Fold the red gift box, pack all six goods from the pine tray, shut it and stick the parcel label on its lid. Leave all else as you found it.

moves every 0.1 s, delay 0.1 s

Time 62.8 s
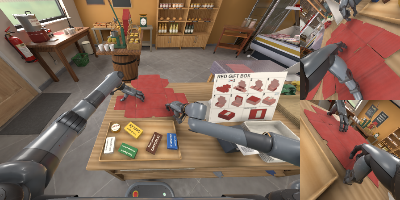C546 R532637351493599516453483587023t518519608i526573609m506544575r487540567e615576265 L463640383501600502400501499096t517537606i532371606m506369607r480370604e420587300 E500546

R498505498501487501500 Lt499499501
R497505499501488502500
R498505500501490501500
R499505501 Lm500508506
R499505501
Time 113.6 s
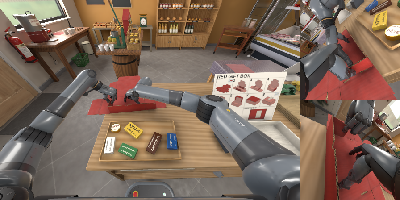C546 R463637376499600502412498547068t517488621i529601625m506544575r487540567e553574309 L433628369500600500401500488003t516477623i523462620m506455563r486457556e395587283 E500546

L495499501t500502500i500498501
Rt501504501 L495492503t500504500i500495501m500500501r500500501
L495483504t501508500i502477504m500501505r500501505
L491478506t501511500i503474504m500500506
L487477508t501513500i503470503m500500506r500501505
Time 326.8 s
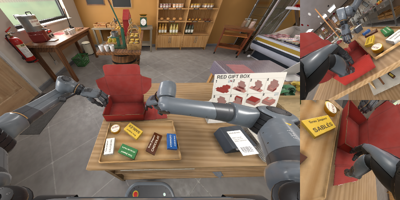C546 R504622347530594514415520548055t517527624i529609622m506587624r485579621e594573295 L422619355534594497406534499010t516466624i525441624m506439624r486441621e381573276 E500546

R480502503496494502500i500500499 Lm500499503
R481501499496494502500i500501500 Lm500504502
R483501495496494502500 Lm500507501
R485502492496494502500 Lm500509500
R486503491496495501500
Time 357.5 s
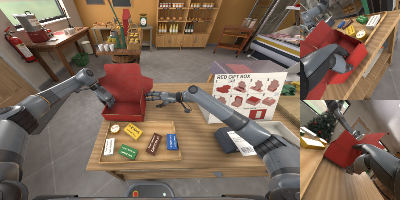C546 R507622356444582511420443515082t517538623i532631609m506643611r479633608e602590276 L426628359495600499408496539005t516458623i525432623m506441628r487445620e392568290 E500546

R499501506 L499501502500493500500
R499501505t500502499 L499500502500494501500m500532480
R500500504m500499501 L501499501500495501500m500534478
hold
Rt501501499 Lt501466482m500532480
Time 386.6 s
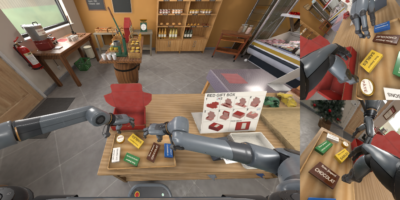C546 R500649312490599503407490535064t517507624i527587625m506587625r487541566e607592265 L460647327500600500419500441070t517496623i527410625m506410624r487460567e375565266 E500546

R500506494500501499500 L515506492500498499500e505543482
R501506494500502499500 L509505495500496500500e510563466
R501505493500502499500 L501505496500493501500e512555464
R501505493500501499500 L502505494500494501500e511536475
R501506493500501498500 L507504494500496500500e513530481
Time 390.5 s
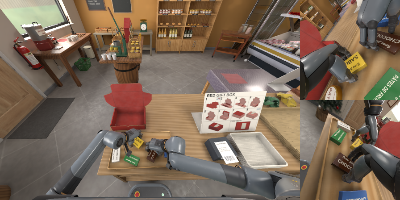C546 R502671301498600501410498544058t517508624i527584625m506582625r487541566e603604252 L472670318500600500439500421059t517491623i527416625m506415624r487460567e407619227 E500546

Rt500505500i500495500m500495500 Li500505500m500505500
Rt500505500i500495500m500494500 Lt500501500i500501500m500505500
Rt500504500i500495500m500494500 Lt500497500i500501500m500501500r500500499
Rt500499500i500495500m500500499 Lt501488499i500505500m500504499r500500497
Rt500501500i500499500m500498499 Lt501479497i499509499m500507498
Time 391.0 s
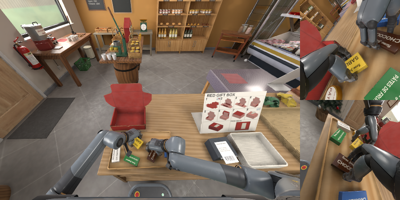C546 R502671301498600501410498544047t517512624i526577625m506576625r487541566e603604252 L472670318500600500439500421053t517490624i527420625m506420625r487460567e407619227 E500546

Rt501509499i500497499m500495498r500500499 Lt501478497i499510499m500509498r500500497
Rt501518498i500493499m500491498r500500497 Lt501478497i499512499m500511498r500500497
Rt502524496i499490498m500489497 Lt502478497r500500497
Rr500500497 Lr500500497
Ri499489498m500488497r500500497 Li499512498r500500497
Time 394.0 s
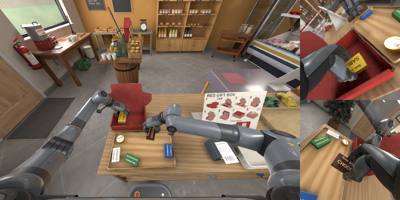C546 R498647325498600501402498519044t517513623i526575625m506574624r486542556e601586280 L444662361500600500400500497049t517487624i526421625m506421625r486457556e409603280 E500546

R499498508500497500500 L500517500
R500499504 L501509500
hold
hold
hold
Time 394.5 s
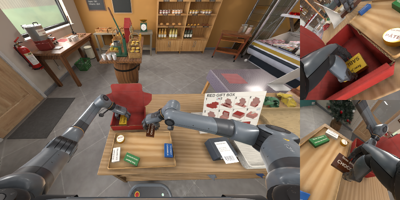C546 R497647329498600501401498515044t517513623i526575625m506574624r486542556e599585284 L444669362500600501400500497049t517487624i526421624m506421624r486457556e411603282 E500546

R500500501
hold
R500500501
R501501502
hold
R500500501
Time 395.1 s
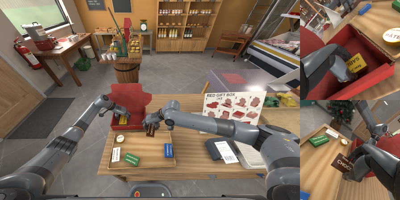C546 R497647329498600500401498515044t517513623i526575625m506574624r486542556e599585283 L444669362500600501400500497049t517487624i526421624m506421624r486457556e411603282 E500546

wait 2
L500503499499500500500t500488499i500505500m500505499
L500502499t501500500i500501500m500501500
L500502499t500501500i500499500m500499500
L500500499t500501500i500498500m500498500
L500493499t500501500i500497500m500497500
L500483499t500502500i500497500m500497500
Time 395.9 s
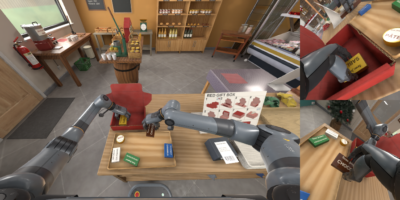C546 R497647329498600500401498515044t517513623i526575625m506574624r486542556e599585283 L444669361500600500400500497054t517490624i527420625m506420624r486457556e410603281 E500546

L500471498500501500500t500505500i501494500m500494500r500501504e493499496
L500464497500502500500t500504500r500503506
Rt501523496m500490498 L499463495500503500500t500502500r500502507
R499500501 L499466492499505500500r500501506
R496499506500499500500 L499477486499510500500r500500505
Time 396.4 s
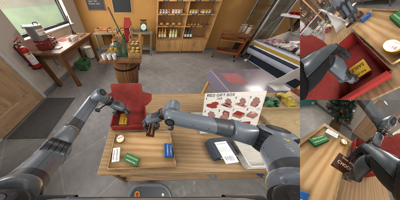C546 R497647329498600500401498515044t517514623i526575625m506574625r486542556e599585283 L444653360500600501400500500064t517494624i527414625m506414624r487460562e406602279 E500546

R492499512500497500500 L499489479500514500500
R488499517500496500500 L498495475500516500500
R485499519500496500500 L497495475499517499500
R484499520500497500500 L497494476499517499500
R483499520501497500500 L498494476499517500500
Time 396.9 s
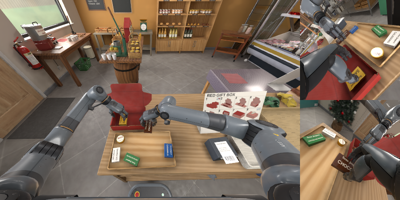C546 R491647337498600500400498509044t516514623i526575625m506575625r486542556e590585291 L443645347500600500404500529064t517494624i527413625m506413624r487460566e400601275 E500546

R484499520501497500500 L498495475499516500500
R484499520500497500500 L498496474499516500500
R483500520500497500500 L499499475500517500500
R482501520501497500500 L501503475500517500500e490495494
R482503520501497500500 L501504476499517500500e488491496
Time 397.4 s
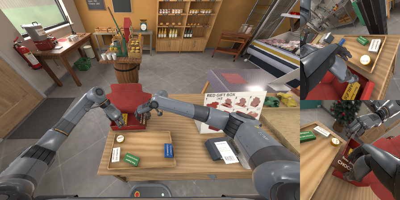C546 R483647347498600500400498504044t516514623i526575625m506575625r486542556e579585297 L442643335500600501417500555064t517494624i527413625m506413624r487460566e396600271 E500546

R482505520 L501504475499517500500e488489497
R483505519500498500500 L501505475499517500500e488489497
R484506517500498500500 L502505475499516500500e489489497
R485508516501498500500 L503504475500516500500e490488498
R487511515t503523496m500489497 L503504475500517500500e491489498
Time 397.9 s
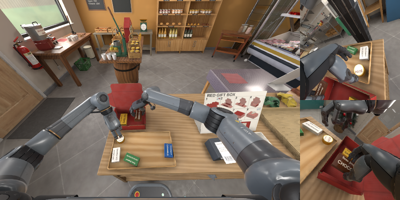C546 R474650358498600499400498499044t516514623i526575625m506575625r486542556e563585302 L443646321500600500439500579064t517494624i527413625m506413624r487460566e389594269 E500546

R492518509 L503505474499516500500e493493497
R497523505 L502508473499516500500
R499526503 L502513471500516500500
R499526501 L502518470500516500500
R500523500 L502520473499515500500
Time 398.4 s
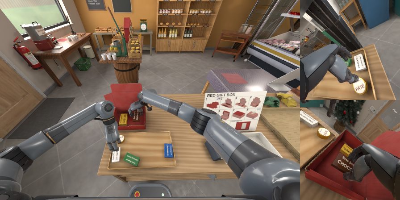C546 R469660363498600500400498498044t516514623i526575625m506575625r486542556e550587302 L444650306500600501466499594064t517494624i527413625m506413624r487460566e386591266 E500546

R501521500500500500500 L501519478499513500500
R500517500 L500518487500509500500
R499513500 L500517495500505500500
R499506500 L500510499
hold
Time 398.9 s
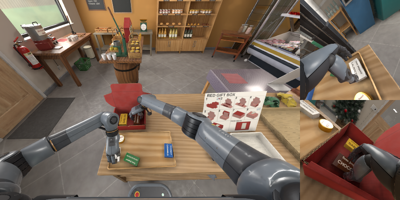C546 R469671363498600500400498498044t516514623i526575625m506575625r486542556e541590300 L444662296500600500487500599064t517494624i527413625m506413624r487460566e386594264 E500546

R500501500 L500500500500500500500
hold
hold
Rt502517498i499492499m500492498 Lt500502500i500497500m500497500
Rt501506500i500497500m500497500 Lt500508500i501492500m500491500
Rt500499500i500501500m500501500 Lt500513500i501487500m500486500
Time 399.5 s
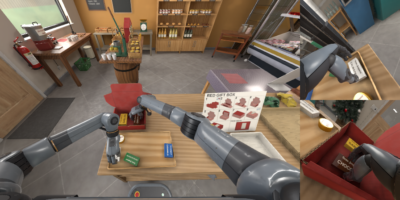C546 R469671363498600500400498498045t516513623i526575625m506575625r486542556e540590300 L444662297500600500487500599067t517495624i527412625m506412624r487460566e386594264 E500546

Rt500499500i500501500 Lt500512500i501492501
Rt500499500i500502500m500502500 Li501494500
Rt500498500i500502500m500502500 Lm500498500
Rt500495500i501507500m500507500r500499502
Rt500494500i501507500m500508500r500499505 Li500499500
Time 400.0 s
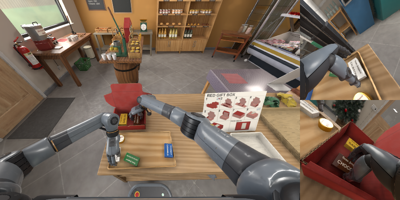C546 R469671363498600500400498498050t516511623i526577625m506577625r486542556e540590300 L444662297500600500487500599092t517508623i528399625m506399624r487460566e386594264 E500546

Rm500506500r500499505
Rt501496500r500499506
Rr500499505
Rr500499504
R501499500r500500503
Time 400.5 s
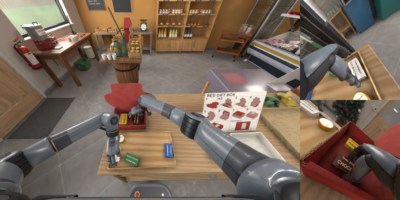C546 R469672363498600500400498498061t517506623i527584625m506584625r487540565e540590300 L444662297500600500487500599093t517508623i529399625m506399624r487460566e386594264 E500546

R500491500t500502500 L500503500
R499481500t500505500i500498500m500498499 L500507500
R500473499t500511500i500495500m500495499r500500498e523493507 L500510499
R501469497t500502500i500499500m500499500r500499500e525490507 L500512499
R502469496i500502500m500502500r500500501 L500513500
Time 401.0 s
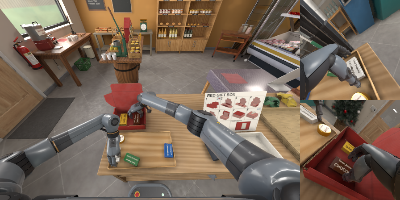C546 R469661363498600501400498498052t517513624i527581625m506581624r487540566e550587302 L444666296500600500487500599093t517508623i529399625m506399624r487460566e387595264 E500546

R502471495500501501500r500500501 L499512500
R502477495 L499509500
R502484496499501500500 L499506501
R501491498
L500501500
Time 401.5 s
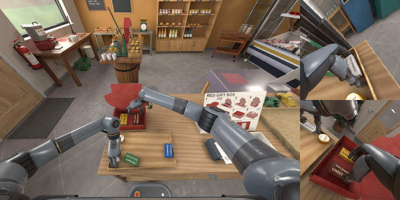C546 R470650361498600500400498500058t517510624i527584625m506584624r487540567e558585303 L444670297500600500487500599093t517508623i529399625m506399624r487460566e388596264 E500546

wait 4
R500500499
hold
hold
hold
R504498491500502500500 Lt500494500i500504500m500505500
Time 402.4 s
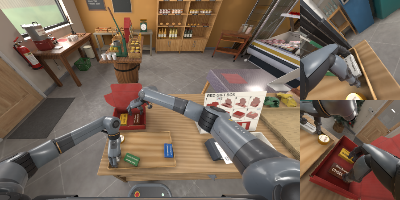C546 R470650360498600500400498500058t517510624i527584625m506584624r487540567e558584303 L444671297500600500487500599093t517508623i529399625m506399624r487460566e388596264 E500546

R508497480500504499500
R513497471500505499500 Lt500495500i500504499m500505500
R515497466500506499500e537501489 Lt500495500i500503499m500505500
R515498463500506499500e536501487 Lt500495500i500504500m500505500
R514498462500506500500e533503485 Lt500494500i499506500m500505500
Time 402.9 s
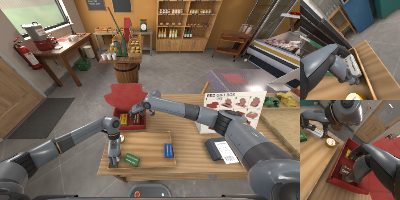C546 R476648347500600501400499508058t517510624i527584625m506584624r487540567e572586300 L444671297500600500487500599079t517501624i528405624m506405624r487460566e388597264 E500546

R512500461499507500500 Lt499500500i499506500m500500501
R512502461499507500500 Lt500493501i500503501m500503500
R511504461500507500500 Lt501479501i500508501m500509500r500500498
R511505462500508500500 Lt502466498i499513501m500515499r500500497
R510504465499507500500 Lt502465497i499517500m500516498
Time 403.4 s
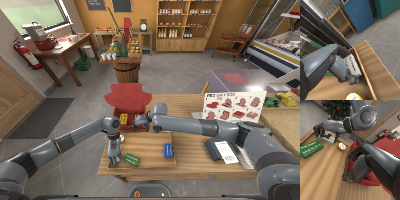C546 R482649325499600501402499522058t517510624i527584625m506584624r487540567e588590289 L444671297500600500487500599075t517499624i528407625m506407625r487460565e388596264 E500546

R509503469499506500500 Lm500517498r500500497
R507503475500505499500 Lr500500497
R504502481500504499500
R502501490 Lt503467497r500500497
hold
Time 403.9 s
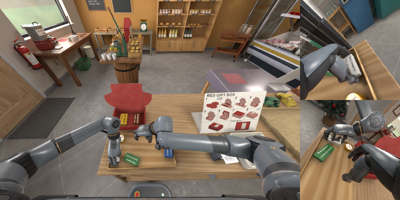C546 R486650312500600501405500532058t517510624i527584625m506584624r487540567e595595278 L444671297500600500487500599074t516497624i528407625m506407625r487460561e388596264 E500546

hold
Lr500499498
Rt500497500i500503500m500502500 L500498500
Rt500492500i501508500m500508500 L500489500
Rt500487500i501513500m500513500 L500479500r500499499
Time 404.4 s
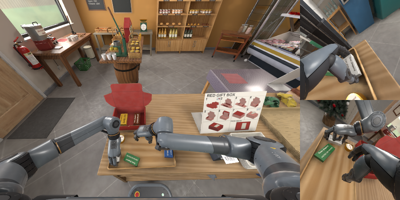C546 R487650311500600500405500532064t517507624i527587625m506587624r487540567e596595277 L444668297500600500487500599074t516497624i528407625m506407625r487459558e388596264 E500546

Rt500484499i501513500m500516500 L498474502500497500500
Rt500485498i501514498m500515500 L495473505500493500500
L491476508500489500500
R499500499i501506499 L488479510500486500500e491493491
R496501496 L486482510500485499500
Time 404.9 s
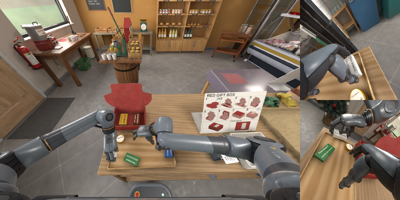C546 R486650311500600500405500532096t517488622i529606623m506606624r487540567e595596278 L440655300500600500472500596074t516498624i528407625m506407625r487458557e383590262 E500546

R493502491500501500500 L485484510499485500500
R490503486 L486487511500485500500
R487504483500501500500 L486490512500485500500
R486505482500501500500 L486494512500485500500
R486504483500501500500 L486497514500485500500t504467496r500499499
